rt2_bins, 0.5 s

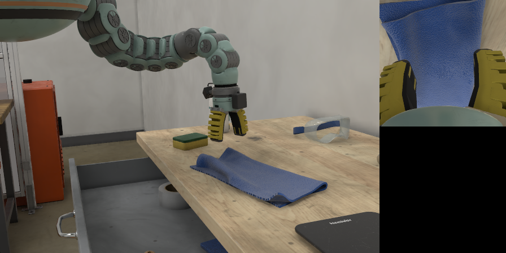R 358 -317 987, -1 -5 -100, 92 -40 1, 59. Camera -608 -718 1233, 86 46 -21, 46 -89 -3

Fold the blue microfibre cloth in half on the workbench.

0 153 156 114 135 127 102 86
